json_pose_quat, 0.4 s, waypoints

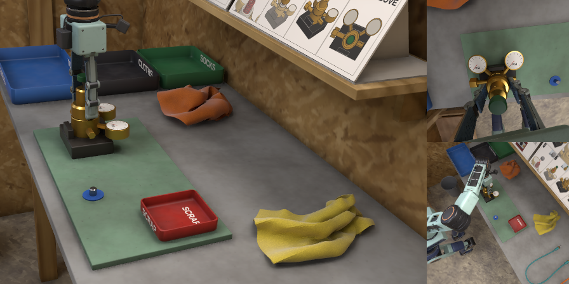R 531 63 112, -1 0 -100, 14 -99 0, 56. Camera 229 -1072 609, 43 79 -44, 89 -45 7
{"arm": {"position": [0.531, 0.063, 0.112], "rotation": [0.000, -0.998, -0.069, 0.005], "gripper": 0.056}}

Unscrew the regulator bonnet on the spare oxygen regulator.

{"arm": {"position": [0.532, 0.064, 0.113], "rotation": [0.003, -0.951, -0.309, 0.002], "gripper": 0.044}}
